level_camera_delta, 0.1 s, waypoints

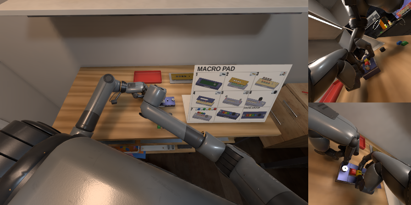R 17 566 393, 0 100 0, 28 0 96, 3, tips 17 32 107, 25 58 109, 6 45 64, -13 42 57. L -42 559 418, 53 85 6, -84 53 -10, 0, tips 23 -44 81, 23 -47 124, 6 -44 75, -13 -41 67. Head 22 56. Camera 595, 0 83 56, 100 0 0

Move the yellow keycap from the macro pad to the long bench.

R501500500500500500498t501505498i500495497m500500500r500500500 L500503500500500502500t500500500i500502499m500500501r500500500 E498500
